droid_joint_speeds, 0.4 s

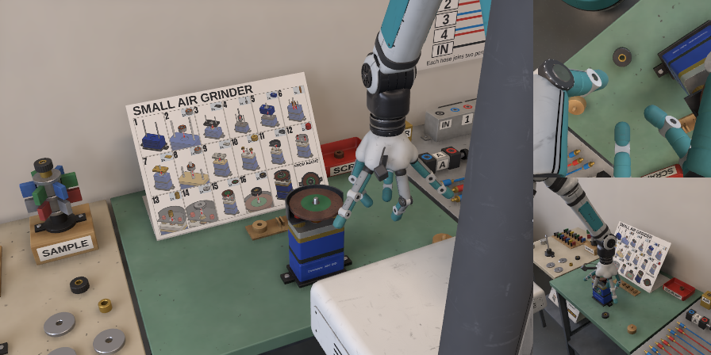R joints 11 26 124 -1 34 -8, 465 -82 167, -6 0 -100, 100 -2 -6, 52, tips 0 -36 146, 113 -36 129, 19 27 146, -19 27 146, -109 -36 132. Torso joints 830. Base. Camera -272 417 775, 80 -29 -53, -37 -93 -5

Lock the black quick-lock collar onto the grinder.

[0.02, 0.20, 0.06, 0.03, -0.30, -0.05, 0.66, 0.000, 0.000, 0.000, 0.000, 0.000, 0.000, 0.000, 0.000, 0.000, 0.000, 0.000, 0.000, -0.003, -0.001, -0.001, 0.000, 0.000, 0.000, 0.000]
